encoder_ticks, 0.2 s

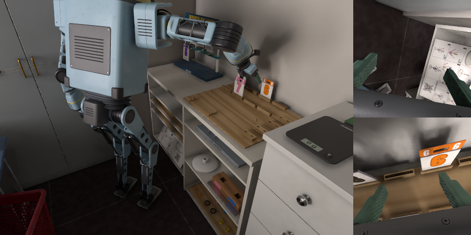R joints 102 105 -114 112 38 -40 71, 358 -639 905, 52 -35 -78, -56 -83 0, 85. L joints 1 25 -50 44 -137 -22 -114, 131 298 441, 55 -22 -80, 66 -48 58, 110. Torso joints 477. Base. Camera -882 -819 1435, 74 39 -55, 45 -89 -3
3203,3242,756,3324,2478,1588,2851,85,2064,2335,1484,2549,494,1793,752,110,477,0,0,2048

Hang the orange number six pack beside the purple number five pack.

3180,3262,768,3262,2513,1667,2791,85,2057,2342,1500,2575,499,1803,736,110,473,0,0,2048
